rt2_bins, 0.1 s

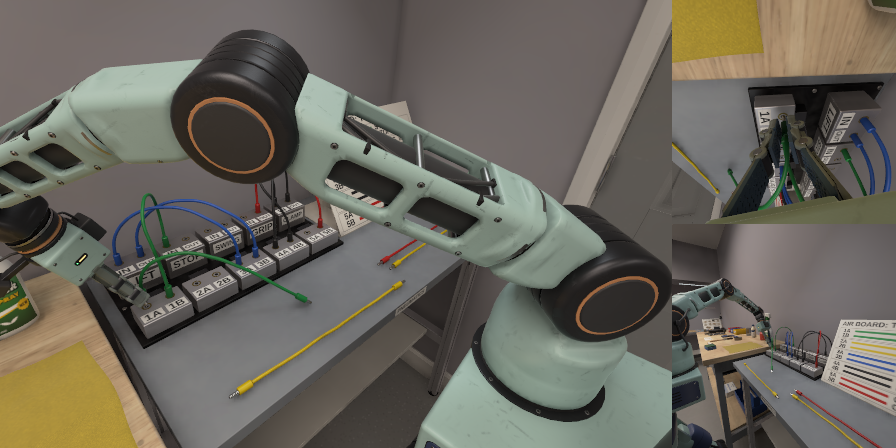R 591 248 81, 7 -44 -89, 99 16 0, 11. Base. Camera 42 395 518, 53 -67 -52, -77 -64 4

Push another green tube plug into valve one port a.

0 128 128 126 128 128 128 255 128 128 128
